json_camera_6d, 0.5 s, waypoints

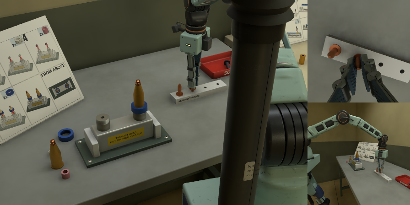R 132 -71 1394, 1 84 55, 51 -48 72, 11. Base. Camera 775, -2 -83 -55
{"arm": {"position": [0.132, -0.071, 1.394], "rotation": [-0.859, -0.270, 0.434, 0.511, -0.476, 0.716], "gripper": 0.011}, "base": [0.000, 0.000, 0.000]}

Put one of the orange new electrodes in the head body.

{"arm": {"position": [0.081, -0.124, 1.326], "rotation": [-0.783, -0.329, 0.527, 0.621, -0.435, 0.652], "gripper": 0.000}, "base": [0.000, 0.000, 0.000]}
